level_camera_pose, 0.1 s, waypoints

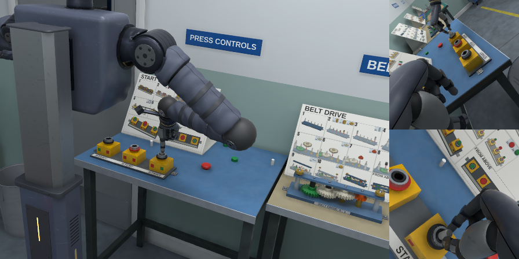R -70 602 1272, -1 100 -3, 2 3 100, 1, tips 15 34 125, 16 56 126, 6 44 65, -10 42 57, -22 41 52. L -525 529 1529, 22 97 -13, -83 26 49, 19, tips 15 -23 125, 15 -70 125, 6 -43 74, -10 -41 66, -22 -39 59. Camera 700, 3 38 93, 100 -8 0
R482650568499600497502503600001t500500500i500500500m500500500r500500500l500500500 L369632632522597487417526549019t500500500i500500500m500500500r500500500l500500500

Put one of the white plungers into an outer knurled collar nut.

R482651568500600497502503600000t500509498i502491497 L369632632522597486417526549019i500501500m500500499r500500499l500500499
